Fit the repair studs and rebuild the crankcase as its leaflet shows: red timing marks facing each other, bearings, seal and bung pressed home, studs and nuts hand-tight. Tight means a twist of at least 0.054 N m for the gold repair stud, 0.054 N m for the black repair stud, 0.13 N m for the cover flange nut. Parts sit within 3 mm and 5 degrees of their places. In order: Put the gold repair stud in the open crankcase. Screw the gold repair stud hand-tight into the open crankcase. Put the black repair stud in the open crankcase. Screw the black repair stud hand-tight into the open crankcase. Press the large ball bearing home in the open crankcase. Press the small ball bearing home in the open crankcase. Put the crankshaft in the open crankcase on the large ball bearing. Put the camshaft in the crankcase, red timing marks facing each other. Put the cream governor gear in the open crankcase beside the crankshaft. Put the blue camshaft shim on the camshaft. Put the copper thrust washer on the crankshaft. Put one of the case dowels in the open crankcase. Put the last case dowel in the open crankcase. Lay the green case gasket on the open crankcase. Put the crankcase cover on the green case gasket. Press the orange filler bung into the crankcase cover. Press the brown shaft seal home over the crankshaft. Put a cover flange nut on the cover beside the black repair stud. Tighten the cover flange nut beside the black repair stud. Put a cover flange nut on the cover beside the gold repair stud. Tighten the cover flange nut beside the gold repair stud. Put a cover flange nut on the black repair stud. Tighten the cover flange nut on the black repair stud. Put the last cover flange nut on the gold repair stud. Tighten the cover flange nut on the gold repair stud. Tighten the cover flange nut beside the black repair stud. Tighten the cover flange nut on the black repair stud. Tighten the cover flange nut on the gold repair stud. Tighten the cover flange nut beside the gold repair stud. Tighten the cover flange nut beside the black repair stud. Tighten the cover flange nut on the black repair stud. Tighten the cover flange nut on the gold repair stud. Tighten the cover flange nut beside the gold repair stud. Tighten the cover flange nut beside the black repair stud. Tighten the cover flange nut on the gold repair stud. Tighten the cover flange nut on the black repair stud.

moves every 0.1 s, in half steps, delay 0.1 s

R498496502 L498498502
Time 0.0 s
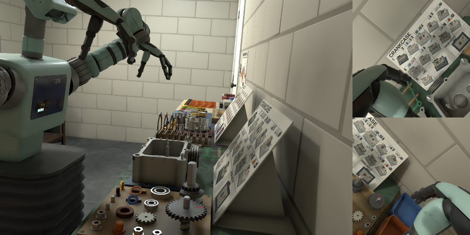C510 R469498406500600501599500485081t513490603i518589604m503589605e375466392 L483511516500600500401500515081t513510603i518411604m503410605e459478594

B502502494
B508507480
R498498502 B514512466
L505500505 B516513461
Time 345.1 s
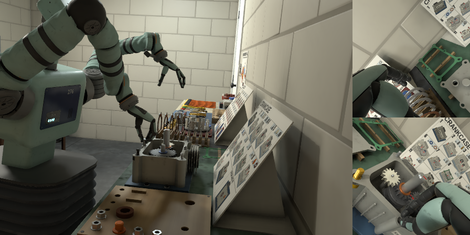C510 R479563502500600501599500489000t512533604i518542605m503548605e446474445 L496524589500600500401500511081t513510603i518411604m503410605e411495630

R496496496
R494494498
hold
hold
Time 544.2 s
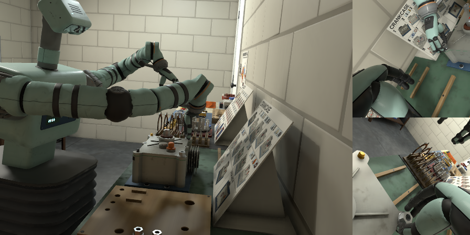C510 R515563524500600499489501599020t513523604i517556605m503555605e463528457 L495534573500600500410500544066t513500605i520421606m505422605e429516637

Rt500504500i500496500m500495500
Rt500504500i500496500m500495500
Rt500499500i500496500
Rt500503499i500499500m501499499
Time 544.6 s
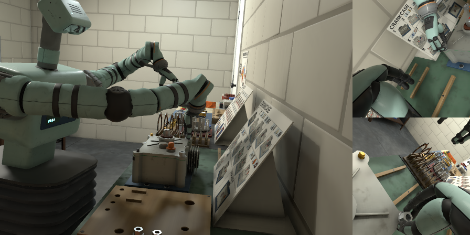C510 R515563524500600499489501599014t513525605i517553605m503551606e463528457 L495534573500600500410500544066t513500605i520421606m505422605e429516637

Rt500508498i500497499m501498499
Rt501514496i500495498m501497498
Ri500494498m500496498
Rt501513496i500494498m500495498
Rm500494498
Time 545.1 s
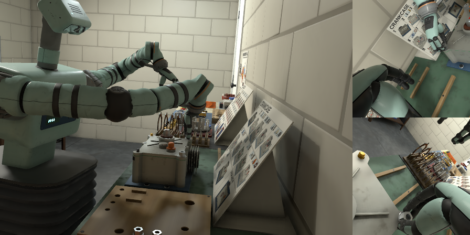C510 R515563523500600499489501599012t513527604i518552605m504551605e463528457 L495534573500600500410500544066t513500605i520421606m505422605e429516637

Rt500508498i499496499m500495498e499510512
R496496500500510500500
R498496500500552500500t500509498e501526456
R498496498500592500500t501510497
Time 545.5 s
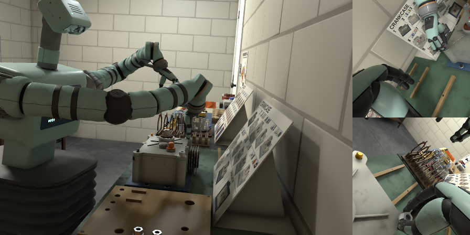C510 R515563524500600499498501600012t513526605i517551605m503550605e463530456 L495534573500600500410500544066t513500605i520421606m505422605e429516637

R496498498502606498500t501512497i500496499
R496498500502608498500t500512496i500494498
R498498500502608500500m501494498
R498498502502610500500
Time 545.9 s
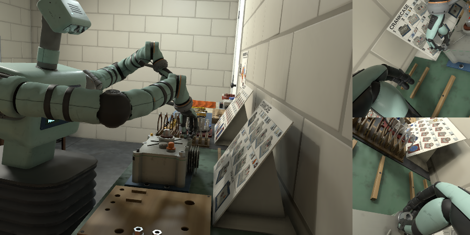C510 R515563524500600499571501571011t513527604i518551605m503551605e464529443 L495534573500600500410500544066t513500605i520421606m505422605e429516637

R498498500502610500500t501512496
R500498500500610500500m500494498
R500500500500610500500
R498498500500600498500
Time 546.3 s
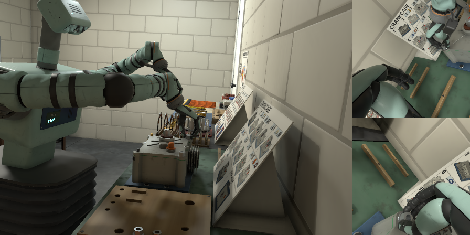C510 R516563524499600501600501494011t512527604i518551605m503551606e464518453 L495534573500600500410500544066t513500605i520421606m505422605e429516637

R498498498498560498500
R498498498
hold
hold
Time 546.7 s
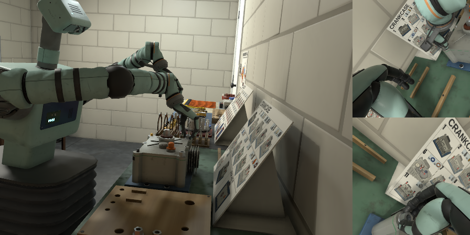C510 R516563524501600500591499459011t512527604i518550605m503551606e461514466 L495534573500600500410500544066t513500605i520421606m505422605e429516637

Rt502509498i500497499m501496498
R498498498500498500500t500503500i500499500m500499500
R498498498500496500500t500499500i500501500m500501500
R498498498500488500500t500499500i500502500m500502500
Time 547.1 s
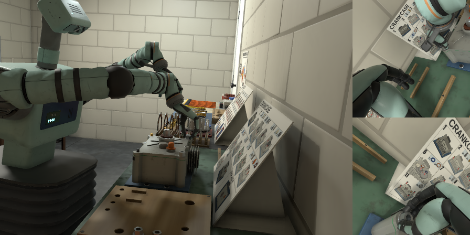C510 R516563524501600500592499460013t512526605i518551605m503551606e461514465 L495534573500600500410500544066t513500605i520421606m505422605e429516637

R496498498500454500500t500498500i500502500m500502500
R494498498500416502500t500498500i500503500m500503500
R494498496500396502500t500494499i500506500m500508499
R496498496500390502500t500494499i500506500m500509499
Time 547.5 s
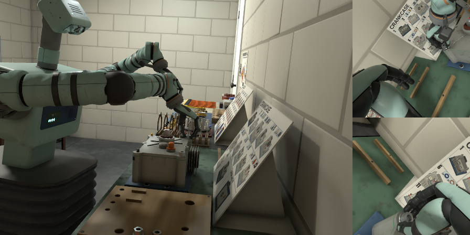C510 R515563524500600499600500503017t512524605i518554605m503554606e463517456 L495534573500600500410500544066t513500605i520421606m505422605e429516637

R496498498502388502500m500507500
R496498500502388500500t500498500m500502500
R498496498502388500500m500499500
R498494498502390502500i500501500
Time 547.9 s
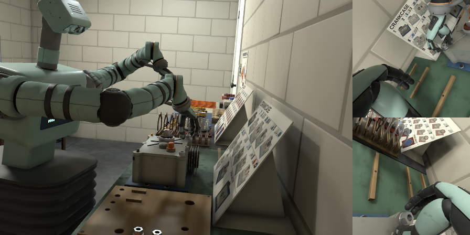C510 R515563524500600498563501577029t512519604i518559605m503561605e464528443 L495534573500600500410500544066t513500605i520421606m505422605e429516637

R498496498502390502500
R498498498500396500500
R496496500502436500500
R494496500500478500500
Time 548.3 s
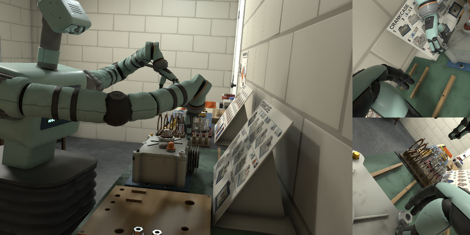C510 R515563524499600499491501600028t512519604i518560605m503560605e463531456 L495534573500600500410500544066t513500605i520421606m505422605e429516637

hold
hold
hold
hold
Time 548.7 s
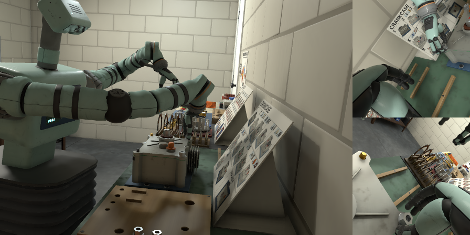C510 R515563524499600499487501599028t512519604i518560605m503560605e463530459 L495534573500600500410500544066t513500605i520421606m505422605e429516637

hold
R498496498
hold
R496496496
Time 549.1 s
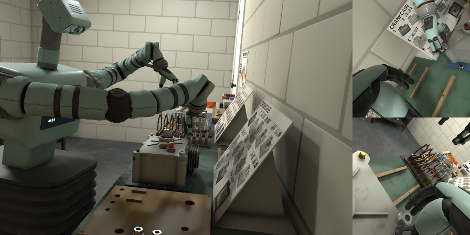C510 R515563524499600499487501599028t512519604i518560605m503560605e463529459 L495534573500600500410500544066t513500605i520421606m505422605e429516637

hold
hold
Rt500504500i500496500m501495500
hold
Rt500504500
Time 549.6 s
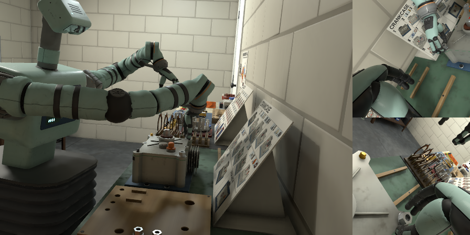C510 R515563524499600499487501599027t512520604i518559605m503559605e463530459 L495534573500600500410500544066t513500605i520421606m505422605e429516637

Rt500503500i500496500m500495500
Rt500503500i500496500
Rt500503500m500495500
Rt500503500i500496500m500495500
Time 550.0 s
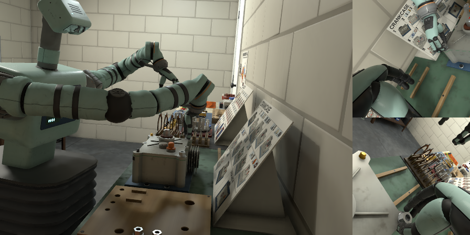C510 R515563524499600499487501599017t513524604i518554605m504553605e463530459 L495534573500600500410500544066t513500605i520421606m505422605e429516637

Rt500499500i500496500m500495500
R496496498500526498500t500499500i500499500m500499500
R498496498500570498500t500505499i499499499m500499499
R498498496502600500500t501510497i499496498m500498498
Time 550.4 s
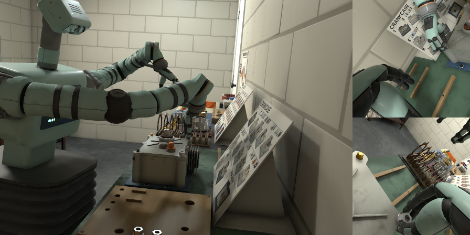C510 R515563524500600498495502600015t512523604i518551605m504550606e463531456 L495534573500600500410500544066t513500605i520421606m505422605e429516637

R496498496502608500500t501513497i499493498m500496498
R494498500502608498500i500493498
R496498502502610498500t503509498
R496498502502610500500m500495498
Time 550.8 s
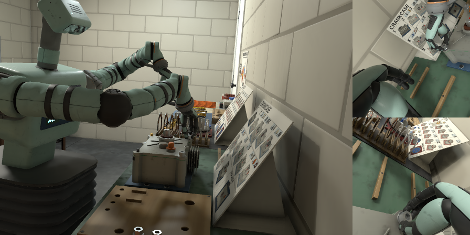C510 R515563524500600499568501574011t511527604i518551605m503551605e464527443 L495534573500600500410500544066t513500605i520421606m505422605e429516637

R496498502502610498500
R496498502500610498500
R498498502500610498500
R498498502500586498500
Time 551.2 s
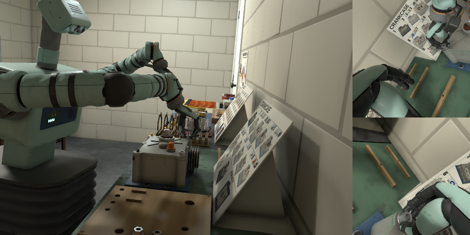C510 R516563524499600500600501499011t511527604i518551605m503550605e463516454 L495534573500600500410500544066t513500605i520421606m505422605e429516637

R496496502498540498500
hold
R498498500t505510497
hold
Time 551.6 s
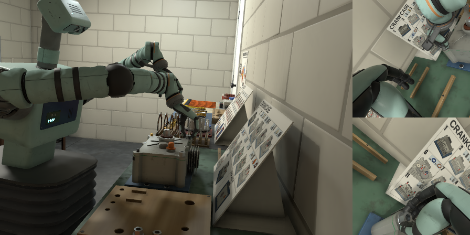C510 R516563524500600500592500461011t510527604i518550605m503550605e461513465 L495534573500600500410500544066t513500605i520421606m505422605e429516637

R496496500
hold
hold
hold
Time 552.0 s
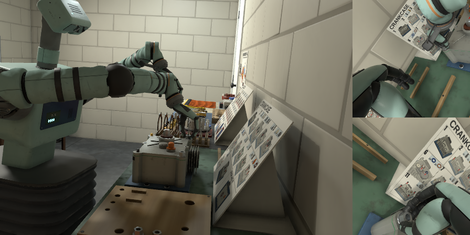C510 R516563524500600500592499461011t511527604i518551605m503550605e461513465 L495534573500600500410500544066t513500605i520421606m505422605e429516637

Rt503506499i499496499m500498499
R498496502500498500500t501501500i500499500m500499500
R498496502500496500500t500499500i500501500m500501500
R498498500500488500500t500499500i500502500m500502500
R498498498500454500500t501498500i500502500m500503500
R496498498500418502500t501498500i500503500m500503500
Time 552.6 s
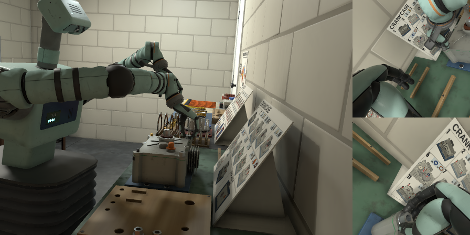C510 R516563524500600499596500470015t510525604i518553605m503552605e462514464 L495534573500600500410500544066t513500605i520421606m505422605e429516637

R496498496502400502500t501494500i500506500m500508500
R496496494502394500500t501495500m501508499
R496496496500392500500t501496500i500504500m501505500
R498498498500392500500i500502500
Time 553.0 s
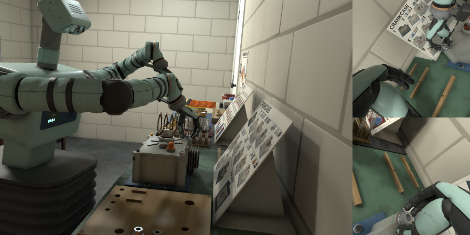C510 R515563524500600499590501545026t511520604i518558605m503560605e464522447 L495534573500600500410500544066t513500605i520421606m505422605e429516637

R498498498502392502500t501499500
R498496496502390502500t501500500
R498496496500390502500
R498498498500400500500
